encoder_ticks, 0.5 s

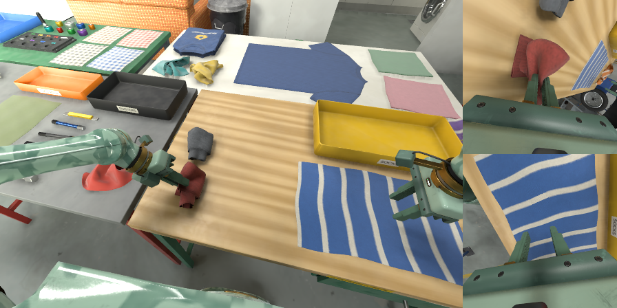R joints 72 76 -79 123 108 -94 -8, 377 -334 972, 5 7 -100, 99 -12 4, 40. L joints 51 67 -75 115 105 -51 56, 383 200 905, 10 -62 -78, 12 -77 63, 10. Torso joints 374. Base. Head 10 52. Camera 127 13 1404, 61 11 -79, 17 -99 0
2864,2913,1154,3447,3275,981,1957,40,2634,2814,1197,3359,3247,1473,2690,10,374,0,0,2048,2161,2639

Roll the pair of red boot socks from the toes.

2864,2913,1154,3446,3275,981,1957,40,2560,2829,1223,3308,3356,1554,2499,6,374,0,0,2048,2161,2639
